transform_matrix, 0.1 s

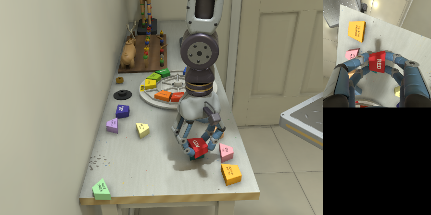R 468 297 64, 0 0 -100, 25 97 0, 33, tips 18 -25 146, 18 25 146, -18 24 146, -18 -25 146. Base. Camera 14 685 550, 71 -45 -54, -56 -83 -5
matrix: -0.968 0.249 -0.001 0.468 0.249 0.968 0.002 0.297 0.002 0.001 -1.000 0.064; gripper: 0.033; thumb: 0.018 -0.025 0.146; index: 0.018 0.025 0.146; middle: -0.018 0.024 0.146; ring: -0.018 -0.025 0.146
base: 0.000 0.000 0.000

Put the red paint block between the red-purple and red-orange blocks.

matrix: -0.997 0.077 -0.002 0.491 0.077 0.997 0.001 0.279 0.002 0.001 -1.000 0.063; gripper: 0.019; thumb: 0.018 -0.017 0.144; index: 0.018 0.013 0.143; middle: -0.018 0.014 0.143; ring: -0.018 -0.015 0.143
